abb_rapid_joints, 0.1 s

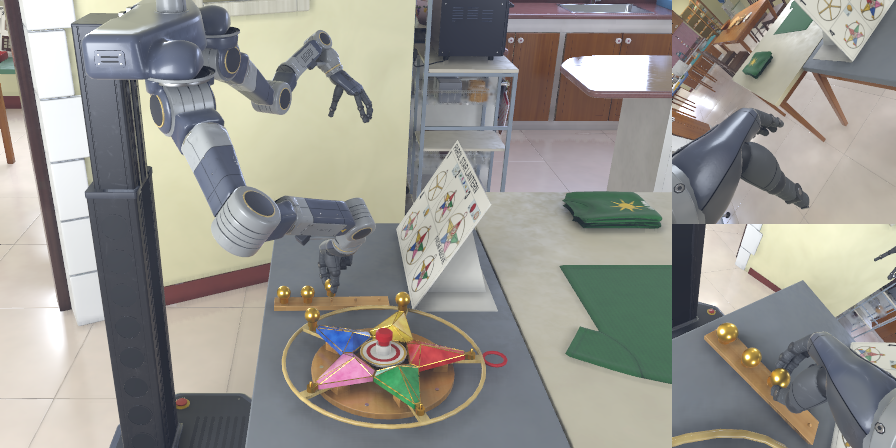R joints 56 63 -112 90 100 -57 -80, 364 -125 839, 0 0 -100, -27 96 0, 22, tips 15 29 124, 24 65 125, 6 66 125, -10 40 60, -21 40 55. L joints 63 62 1 43 37 -102 -80, 420 631 999, -1 0 -100, -90 43 0, 96, tips 15 12 123, 21 -106 124, 4 -106 125, -13 -107 122, -28 -104 102. Torso joints 650. Base. Camera 352 -1539 1650, 1 90 -43, 100 -1 1
T_ROB_R: MoveAbsJ [56.0,62.8,-112.4,89.8,100.1,-57.0,-79.6], vmax, fine, tool0;
T_ROB_R: g_MoveTo 21.6;
T_ROB_R: Set_thumb [15.1,28.9,124.2];
T_ROB_R: Set_index [24.1,65.2,125.4];
T_ROB_R: Set_middle [5.9,65.8,125.2];
T_ROB_R: Set_ring [-9.8,40.4,59.9];
T_ROB_R: Set_little [-21.0,39.6,54.5];
T_ROB_L: MoveAbsJ [63.0,62.1,0.9,42.7,36.9,-101.5,-80.3], vmax, fine, tool0;
T_ROB_L: g_MoveTo 96.0;
T_ROB_L: Set_thumb [15.1,12.0,123.1];
T_ROB_L: Set_index [21.1,-105.7,124.2];
T_ROB_L: Set_middle [4.0,-106.2,125.3];
T_ROB_L: Set_ring [-12.5,-106.9,121.5];
T_ROB_L: Set_little [-28.1,-104.4,102.2];
Set_torso [649.9];
Set_base [0.0,0.0,0.0];

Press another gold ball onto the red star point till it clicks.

T_ROB_R: MoveAbsJ [56.3,65.4,-110.7,93.0,101.0,-58.4,-76.9], vmax, fine, tool0;
T_ROB_R: g_MoveTo 7.0;
T_ROB_R: Set_thumb [17.1,47.9,118.2];
T_ROB_R: Set_index [22.3,54.1,122.3];
T_ROB_R: Set_middle [5.9,55.3,121.2];
T_ROB_R: Set_ring [-9.8,41.0,58.1];
T_ROB_R: Set_little [-20.8,39.6,53.3];
T_ROB_L: MoveAbsJ [63.0,62.1,0.9,42.8,36.9,-101.6,-80.3], vmax, fine, tool0;
Set_torso [649.0];
